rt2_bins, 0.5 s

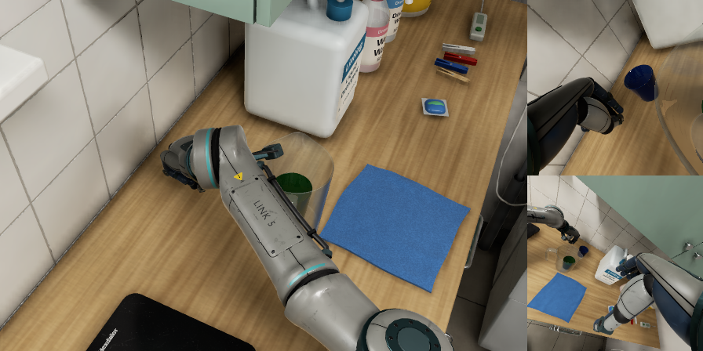R 480 -138 431, 0 0 -100, 99 12 0, 93, tips 15 -10 122, 21 103 119, 4 105 123, -13 105 119, -28 101 98. L 789 149 69, 8 -4 -100, -95 30 -9, 0, tips 16 -43 122, 24 -55 121, 6 -52 124, -8 -31 78, -18 -32 70. Camera 285 568 812, 44 -50 -74, -73 -68 3

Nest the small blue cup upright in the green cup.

0 128 128 128 128 128 128 0 128 128 128 128 128 128 128 128 128 128 128 128 128 128 128 124 94 148 129 128 106 200 128 140 128 128 118 130 128 117 128 128 128 128 128 128 128
